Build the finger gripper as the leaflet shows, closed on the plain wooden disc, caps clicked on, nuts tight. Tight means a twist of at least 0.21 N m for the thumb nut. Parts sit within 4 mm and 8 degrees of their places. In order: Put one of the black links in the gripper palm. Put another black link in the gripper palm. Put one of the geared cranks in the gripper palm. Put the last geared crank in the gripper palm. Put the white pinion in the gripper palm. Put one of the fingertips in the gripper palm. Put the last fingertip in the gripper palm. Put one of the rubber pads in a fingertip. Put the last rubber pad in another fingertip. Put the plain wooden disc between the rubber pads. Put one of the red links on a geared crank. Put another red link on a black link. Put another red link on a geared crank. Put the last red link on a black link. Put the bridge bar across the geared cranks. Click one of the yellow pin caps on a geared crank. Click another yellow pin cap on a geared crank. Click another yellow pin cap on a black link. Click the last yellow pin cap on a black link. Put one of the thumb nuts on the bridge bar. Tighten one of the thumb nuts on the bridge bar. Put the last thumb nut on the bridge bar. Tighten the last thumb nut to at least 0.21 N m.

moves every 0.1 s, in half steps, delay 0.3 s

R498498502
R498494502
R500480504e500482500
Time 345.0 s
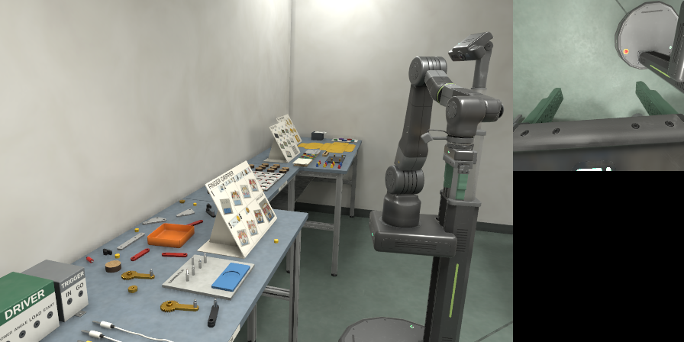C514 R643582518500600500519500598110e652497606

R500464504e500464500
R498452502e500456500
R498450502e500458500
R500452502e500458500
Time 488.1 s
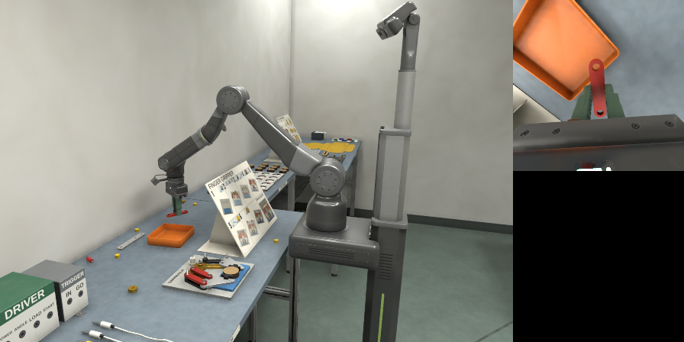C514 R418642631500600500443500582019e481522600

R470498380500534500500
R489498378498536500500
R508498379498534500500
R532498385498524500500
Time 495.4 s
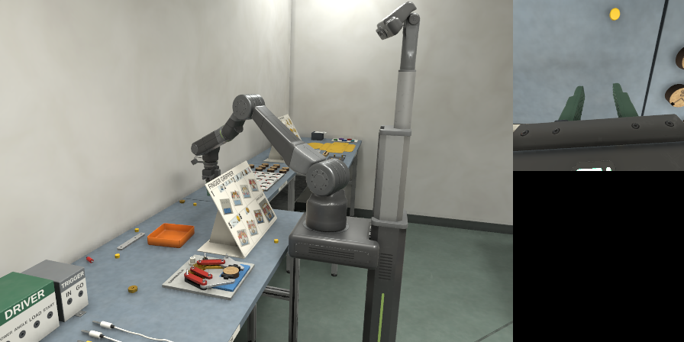C514 R447641703500600499525501597042e495531642

R572546494
R534546493
R510530495
hold
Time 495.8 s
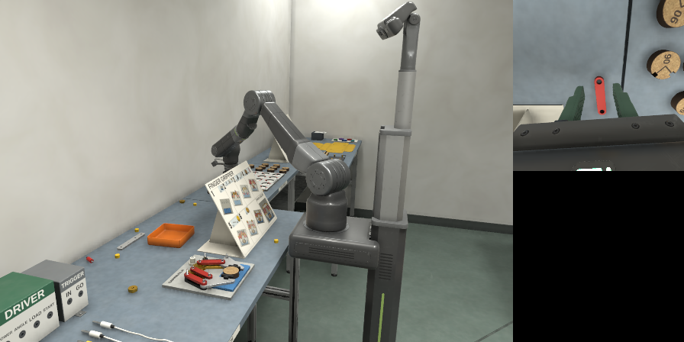C514 R473647711500600499525501597042e505527649

hold
hold
hold
hold
R502498496
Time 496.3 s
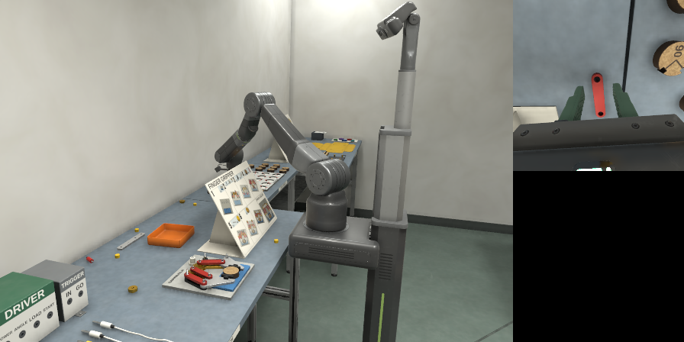C514 R475652711500600500525500597042e505530651

R501498494
hold
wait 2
R502518498
R502538498
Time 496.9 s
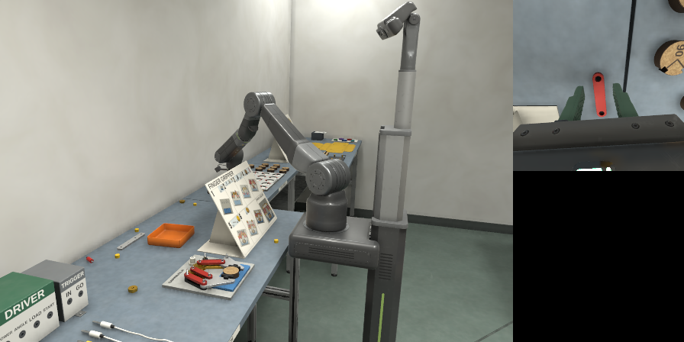C514 R475652710500600500525500597042e505529651

R502538498
R502528498
R502514498
hold
hold
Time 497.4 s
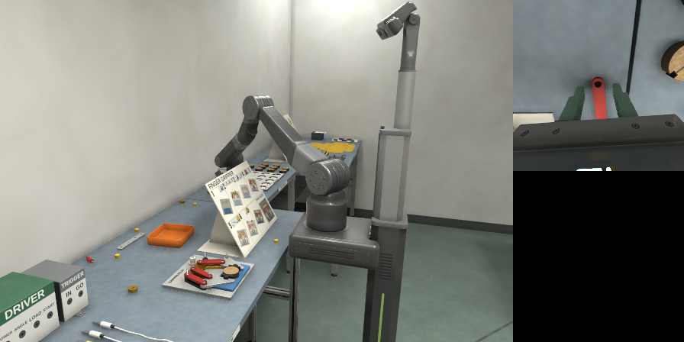C514 R475658710500600499525500597042e504533653

R502498498500500500460
R500498498500500500460
R500498498500500500460
hold
R502498498500500500479
hold
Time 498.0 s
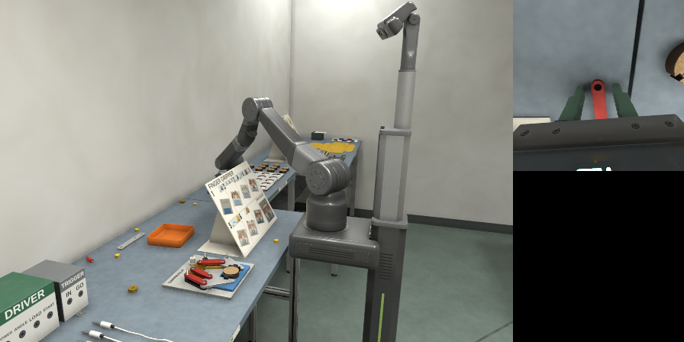C514 R475661710500600499525500597042e503535653

hold
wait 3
R498464498
R490430497
R461414493
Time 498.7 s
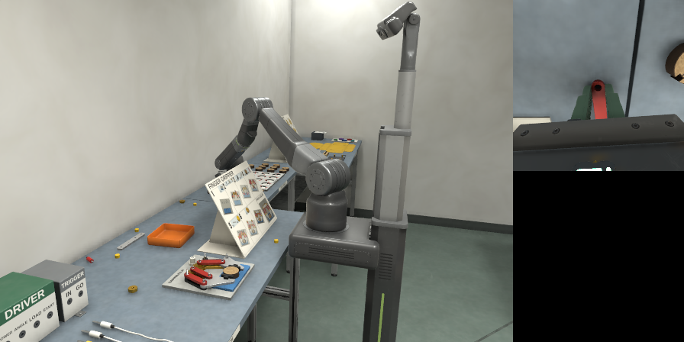C514 R475661710500600499525501597019e503535653

R431422488
R403448474500498500500
R390476459
R393492441
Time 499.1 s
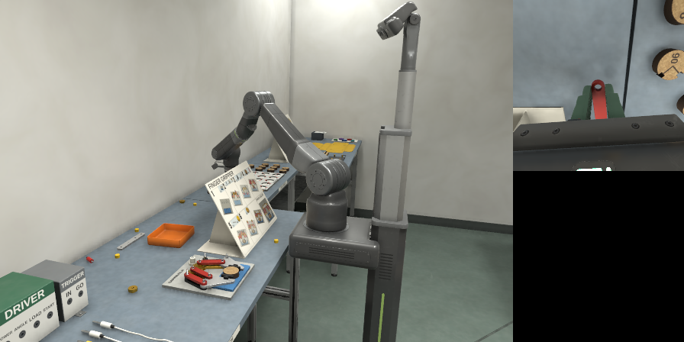C514 R469646710500600500525500597019e504528649

R399496428
R408496416
R418498407
R427500398
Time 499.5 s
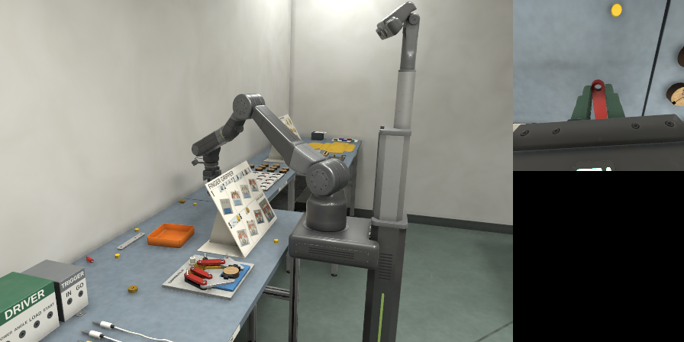C514 R445642700500600500524500597019e495531641

R435498393
R442498389
R448498386
R456498381
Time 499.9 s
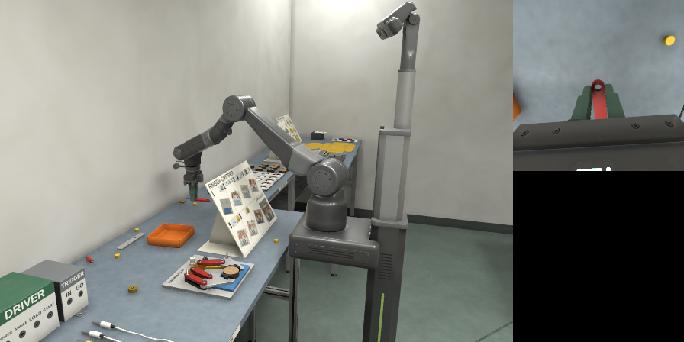C514 R429642682500600500524500597019e486531629

R461496379
R467498378500498500500
R471498378500496500500
R477498377500494500500
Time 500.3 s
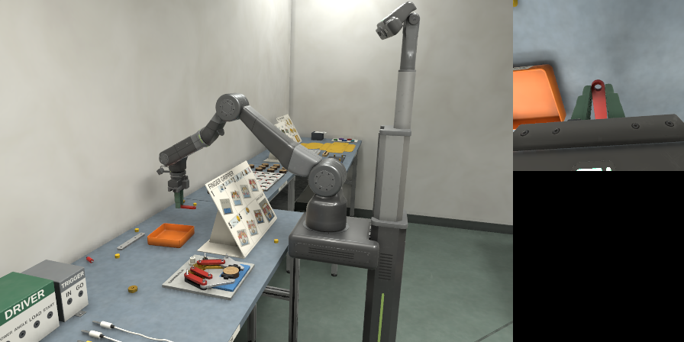C514 R416642654500600500524500597019e480529615

R483498377500492500500
R491498376498492500500
R497498376498492500500
R503498375500490500500
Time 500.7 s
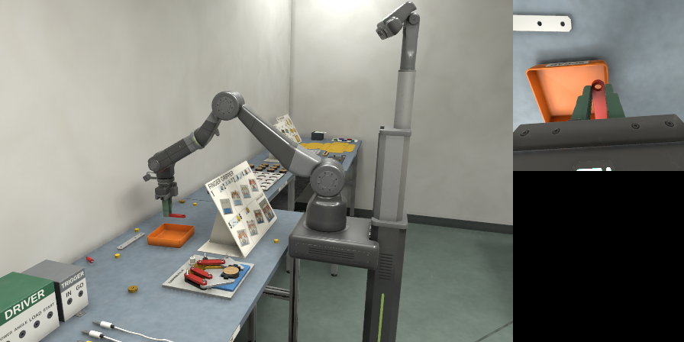C514 R410642626500600501521499598019e478526600

R509498375500490500500
R519498376498492500500
R530498379498492500500
R542496384498490500500
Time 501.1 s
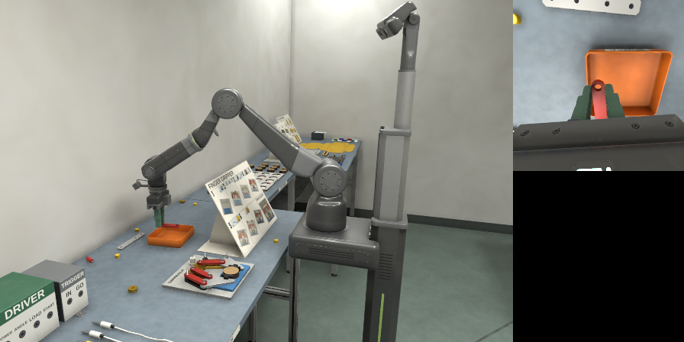C514 R409642602500600501515499599019e478523584

R553498389500490500500
R570498402500492500500
R587498414498492500500
R605496439498492500500
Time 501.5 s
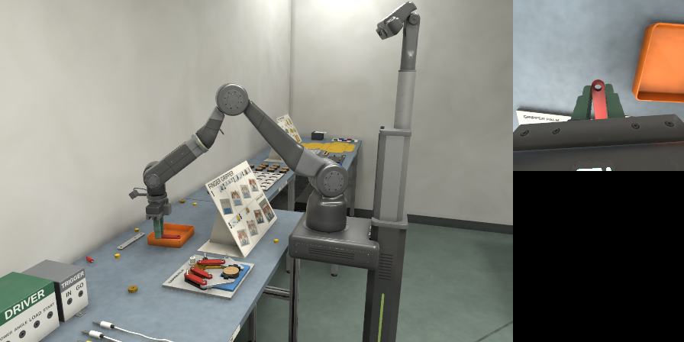C514 R417642572500600500507500600019e482519569

R617498464500490500500
R622502493500490500500
R615508512500492498500
R586516519498494498500
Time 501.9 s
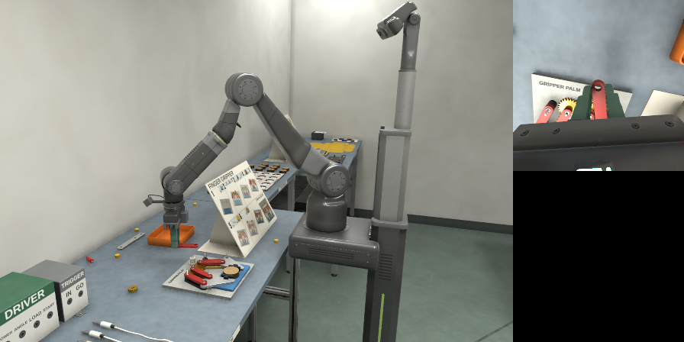C514 R437642555500600500501500600019e492511558

R554522515
R525516510
hold
hold
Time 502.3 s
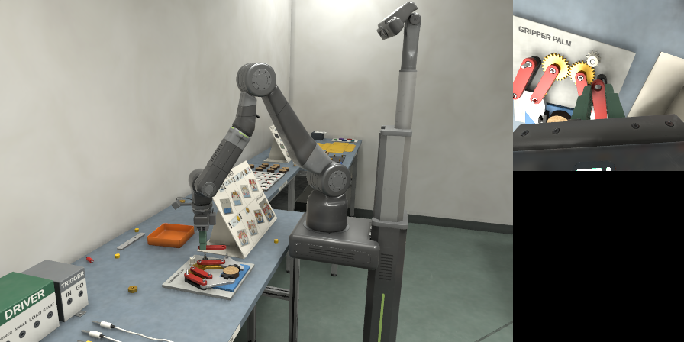C514 R458644557500600500495500600019e501504557

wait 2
R502500502
R502500504
R503500506
hold
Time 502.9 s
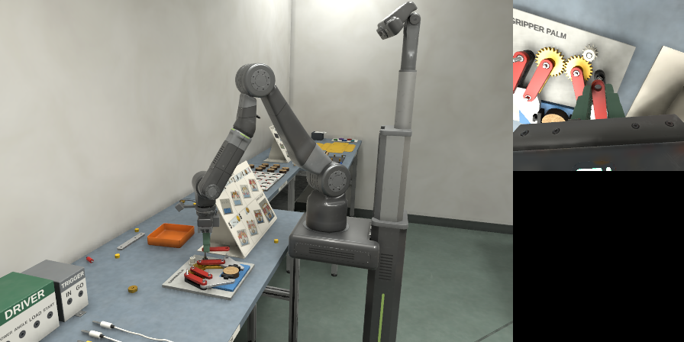C514 R460646558500600500495500600019e501504557

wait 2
R502500500
R502506502
R502516502
R502524502
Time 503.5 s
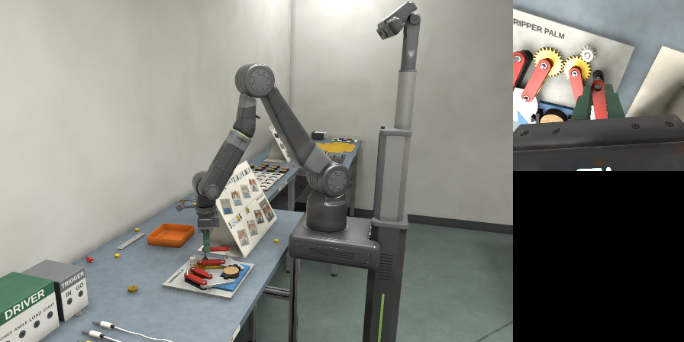C514 R460646558500600500495500600019e500504557

R502528500
R502526500500498500510
R502516502500498500507
R502504502
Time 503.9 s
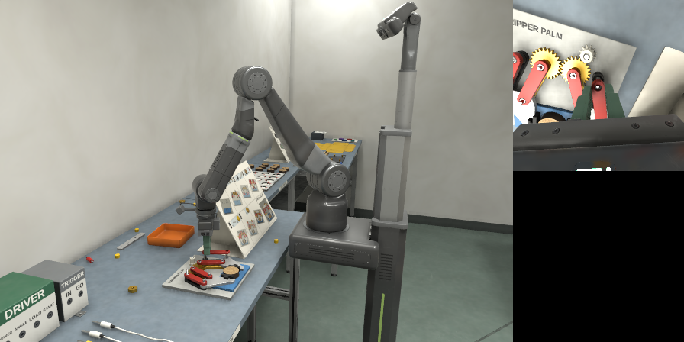C514 R460650558500600500495500600019e498507556

hold
hold
hold
hold
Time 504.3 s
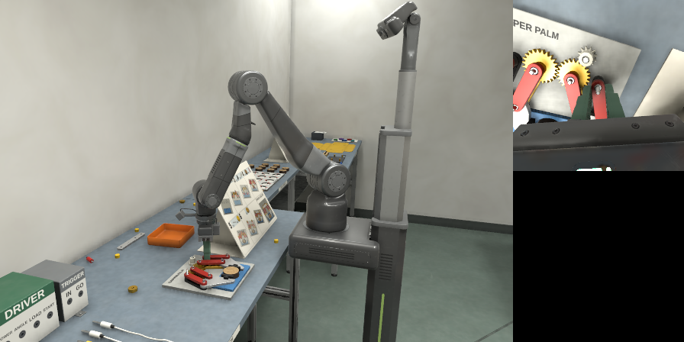C514 R460654558500600500494500600019e495509555

hold
R502466502
R496436498500498500520
R463436485500486502500
R423458471500474500500
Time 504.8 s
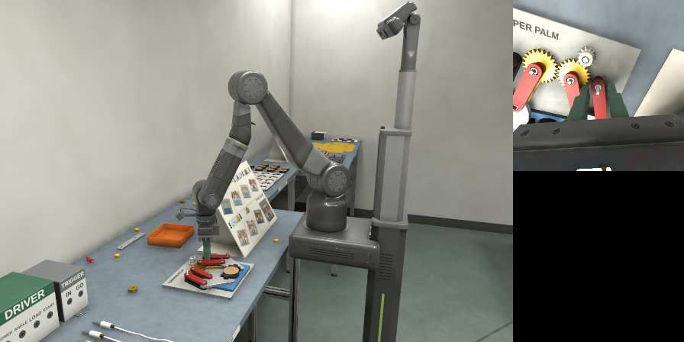C514 R460653558501600500494500600026e495510555

R395478473500466500500
R383492488500462500500
R383498516500460500500
R389500544500460500500
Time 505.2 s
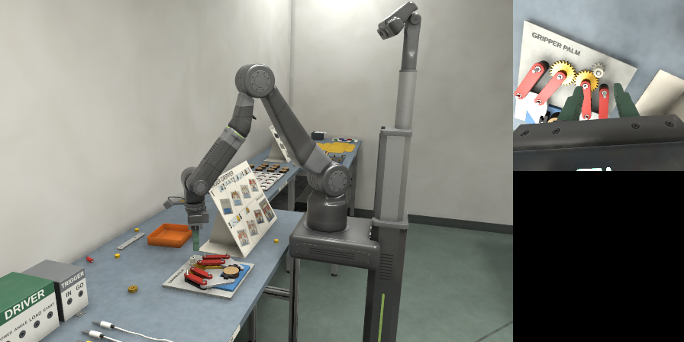C514 R448641554500600500481500598046e500505557

R404500569500460502500
R417498587500460502500
R430498598500460502500
R437498604500460502500
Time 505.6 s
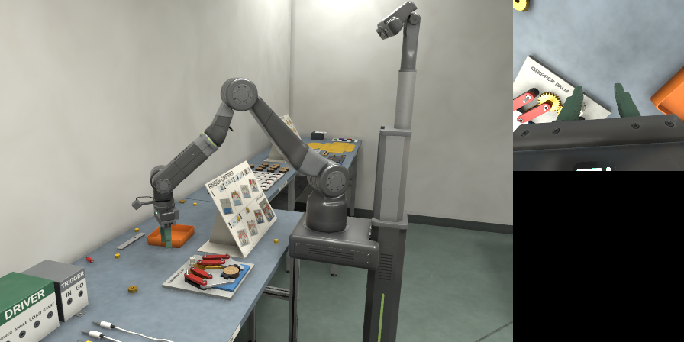C514 R425641558501600500456500590046e488515559

R439498608500462500500
R437498606500462500500
R430500600500460502500
R424504591500460502500
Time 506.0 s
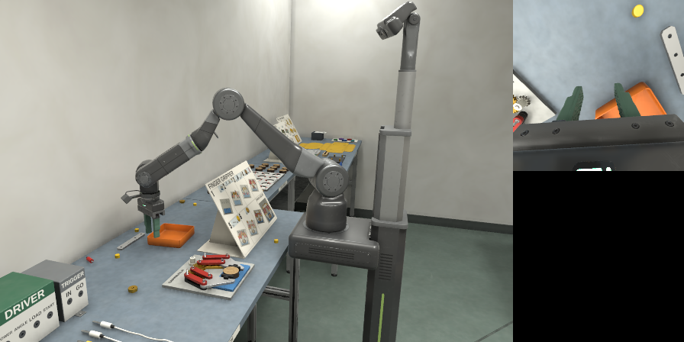C514 R407641581500600500428500569046e479523571

R414520572500462502500
R414536550500468502500
R442546525502478502500
R472546506502490502500
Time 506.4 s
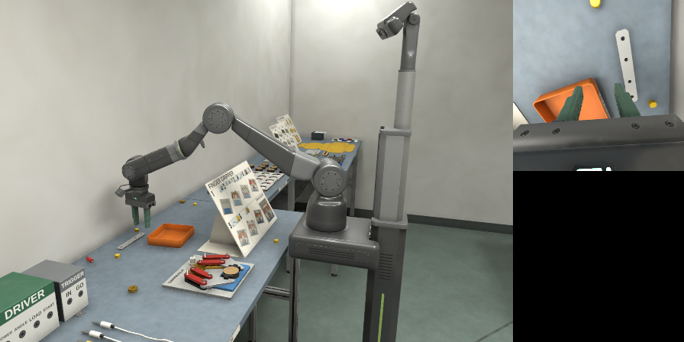C514 R390642602500600499411501545046e470535583

R492528499
hold
hold
hold
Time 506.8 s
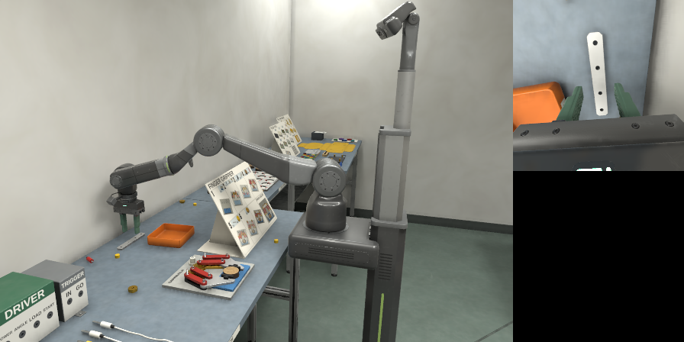C514 R379652607500600500405500532046e462555587

R502518500
R504538500500498500500
R504542500
R502528500
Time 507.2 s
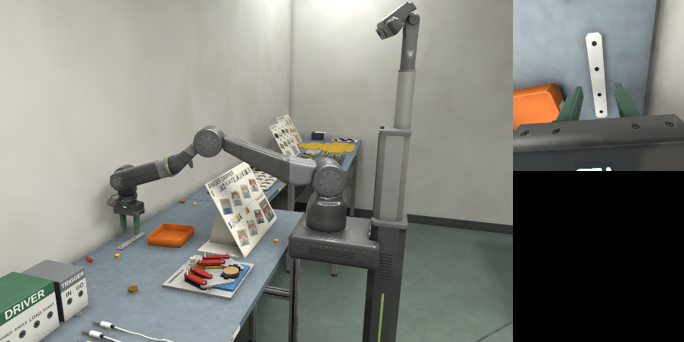C514 R379652607500600500405500532046e462556587

R502514502
hold
hold
R502498500498500500460
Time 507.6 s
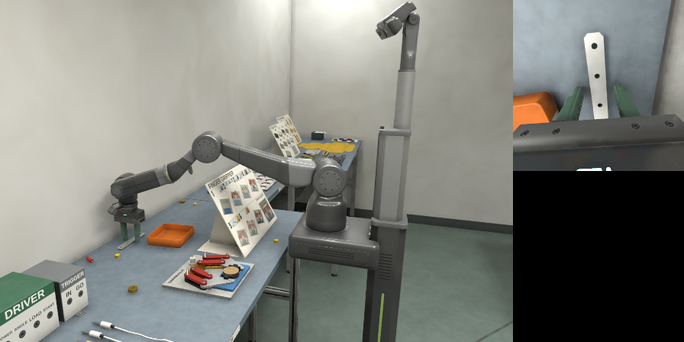C514 R379661607500600500405500531046e460561587

R502498500500500500460
R502498500500500500460
hold
R502498502500500500470
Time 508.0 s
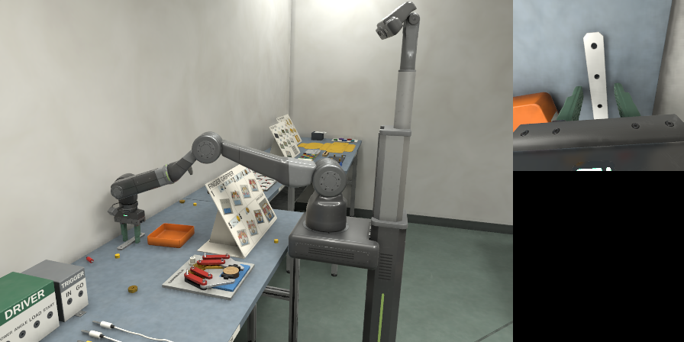C514 R379661607500600500405500531046e460562587

hold
hold
hold
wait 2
R502466496
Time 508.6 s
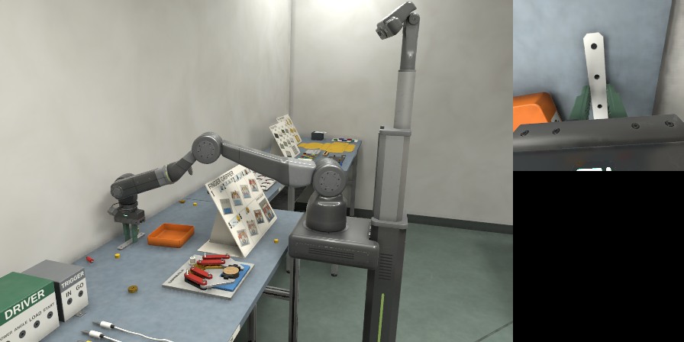C514 R379661607500600500405500531023e460562587

R499434488
R492420459
R485432425
R481456399
R484480385
R498494380
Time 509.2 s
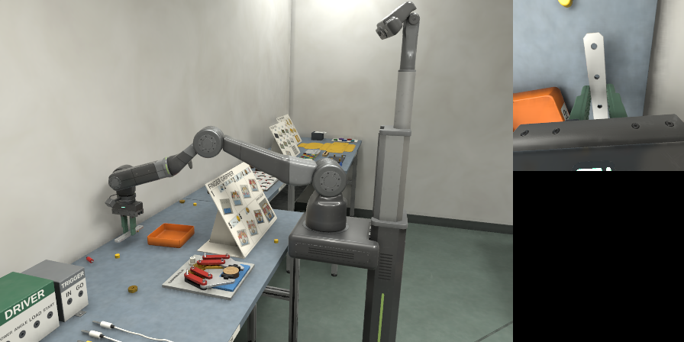C514 R378650603500600500405500531023e462556584

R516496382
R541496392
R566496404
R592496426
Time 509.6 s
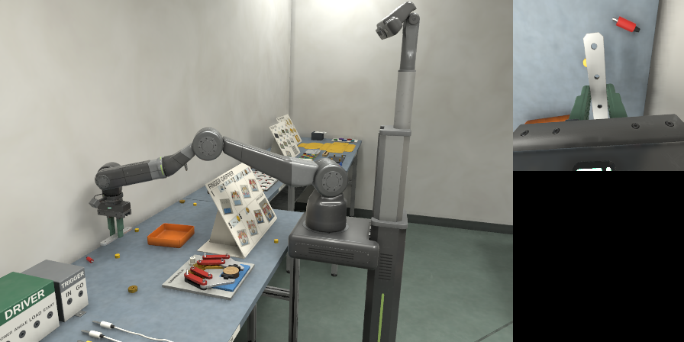C514 R374644578500600500405500531023e462556571

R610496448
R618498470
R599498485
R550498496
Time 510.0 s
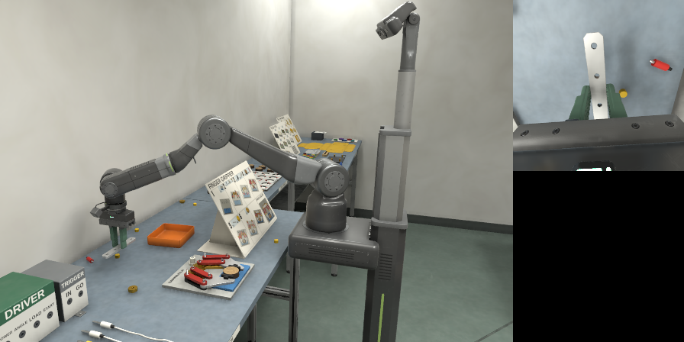C514 R388644557500600500405500531010e470541560

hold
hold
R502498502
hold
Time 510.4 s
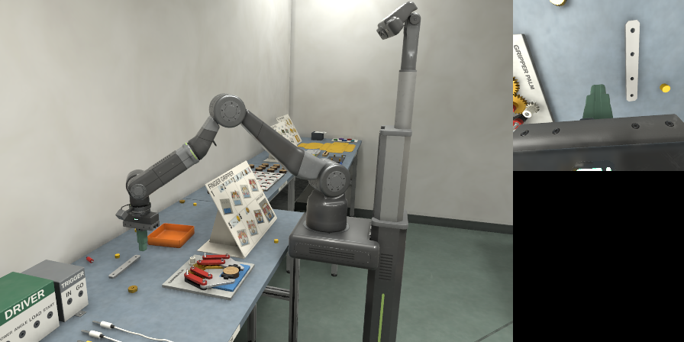C514 R407644553500600500405500531000e479527557

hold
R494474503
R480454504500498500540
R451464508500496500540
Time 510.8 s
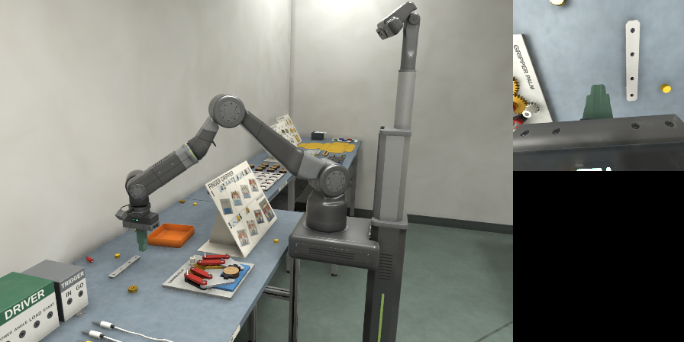C514 R407644553500600500405500531000e479527557

R425494513500496500540
R433538512500496500540
R459568508500498502538
R482564504
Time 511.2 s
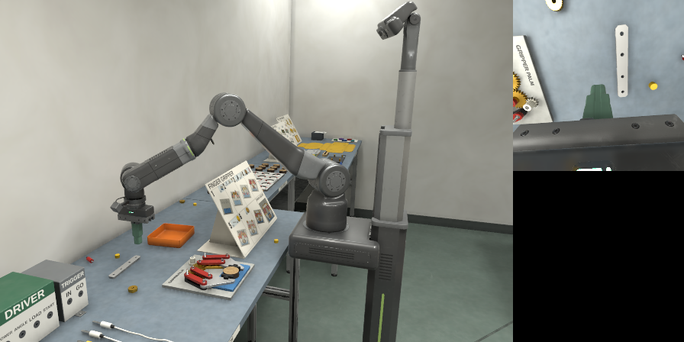C514 R403638553500600500405500530000e478528558

R496544500
R502522502
R502506502
hold
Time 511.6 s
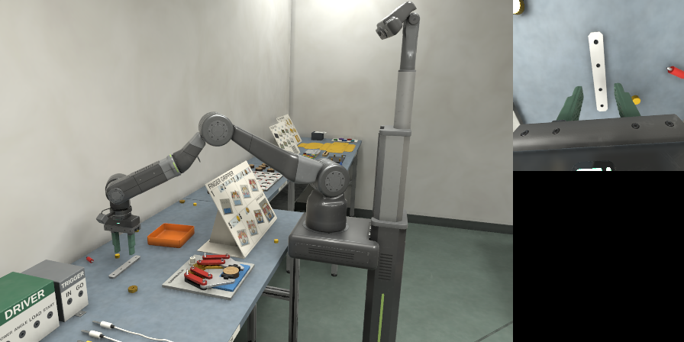C514 R390647555500600500404500528046e470542558

hold
R502520500498498500500
R500540502
R500540502500500500500
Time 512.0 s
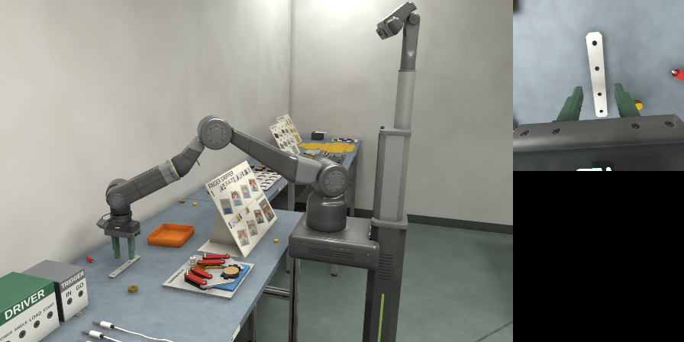C514 R390652555500600500404500528046e469544558

R502528500
R504514500
hold
R502498502
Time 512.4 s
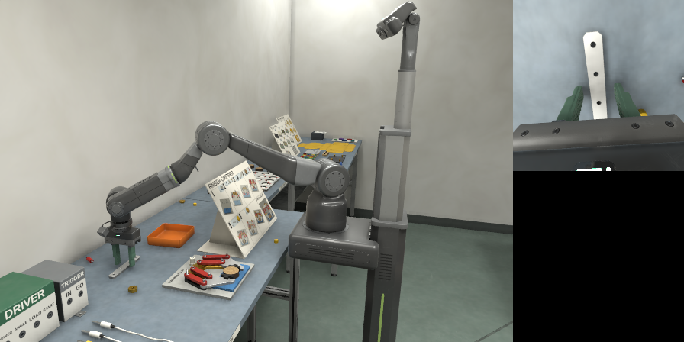C514 R389659555500600500404500528046e467549558

R502498502500500500460
R502498502500500500460
R502498500500500500460
hold
R502498502500500500466
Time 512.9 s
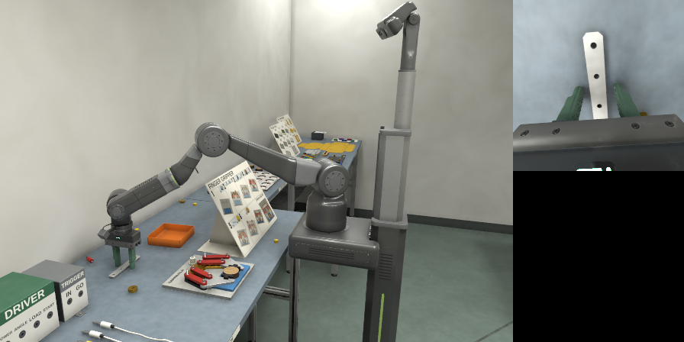C514 R390661555500600500404500528046e467550558

hold
hold
hold
hold
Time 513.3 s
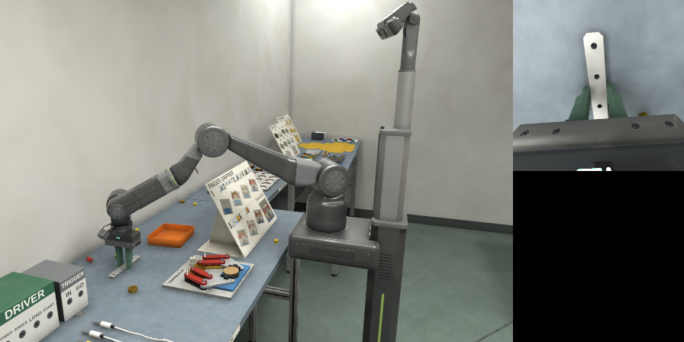C514 R389661555500600500404500528023e467550557

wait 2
R504468500
R512438499
R540422495
R571428488500502500500
R595450484
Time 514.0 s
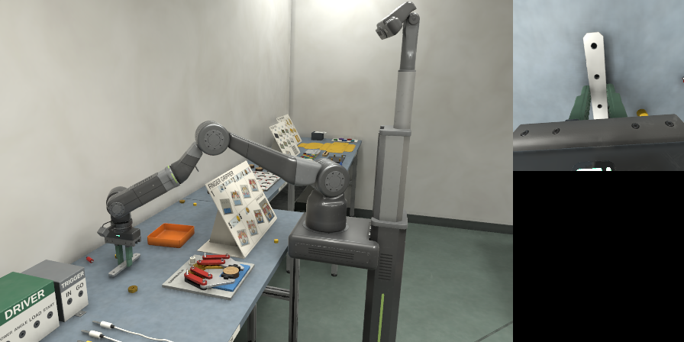C514 R390657555500600500404500528023e467548558

R609476481
R615492480500502498500
R615496480
R615498480
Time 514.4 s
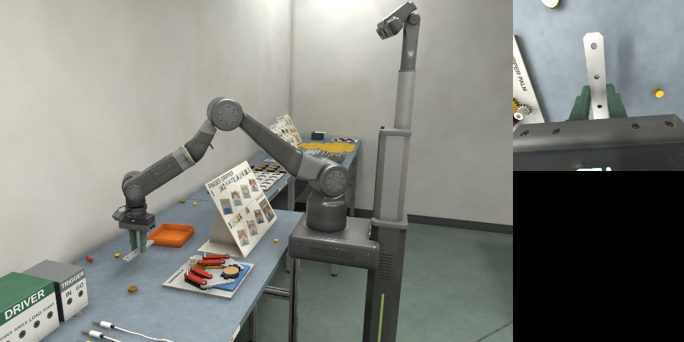C514 R406644552499600500404499528023e477529557

R617498480500502500500
R615500480
R605502483
R579508487500502498500
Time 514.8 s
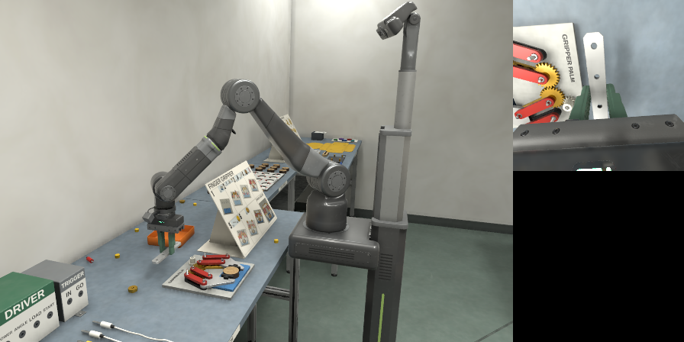C514 R431644547500600500404500530023e489516554

R553512491
R526508496
R508502499
hold
